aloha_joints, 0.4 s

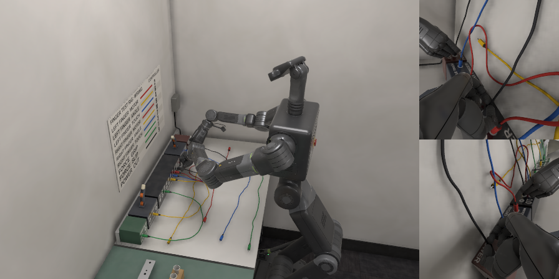R joints 39 33 -25 58 73 -63 -123, 598 -339 32, 63 -12 -76, -12 96 -26, 0, tips 19 35 106, 19 54 108, 7 44 65, -10 41 58, -21 40 52. L joints 57 -1 -80 58 35 -45 -32, 570 -97 31, 59 26 -77, -11 96 24, 0, tips 19 -35 106, 19 -54 107, 7 -43 64, -10 -41 58, -21 -41 52. Torso joints 365. Base. Camera -180 1482 1296, 29 -80 -53, -94 -34 -1
[1.003, -0.012, -1.394, 1.013, 0.619, -0.780, -0.554, 0.00, 0.019, -0.035, 0.106, 0.019, -0.054, 0.107, 0.007, -0.043, 0.064, -0.010, -0.041, 0.058, -0.021, -0.041, 0.052, 0.676, 0.578, -0.428, 1.004, 1.266, -1.106, -2.143, 0.00, 0.019, 0.035, 0.106, 0.019, 0.054, 0.108, 0.007, 0.044, 0.065, -0.010, 0.041, 0.058, -0.021, 0.040, 0.052, 0.365, 0.000, 0.000, 0.000]

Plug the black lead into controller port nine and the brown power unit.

[1.015, -0.017, -1.386, 0.966, 0.650, -0.757, -0.595, 0.00, 0.018, -0.043, 0.103, 0.020, -0.047, 0.104, 0.006, -0.044, 0.063, -0.011, -0.043, 0.056, -0.021, -0.041, 0.052, 0.720, 0.555, -0.434, 0.943, 1.263, -1.104, -2.167, 0.00, 0.018, 0.043, 0.102, 0.020, 0.046, 0.104, 0.007, 0.045, 0.063, -0.011, 0.042, 0.057, -0.021, 0.041, 0.052, 0.365, 0.000, 0.000, 0.000]
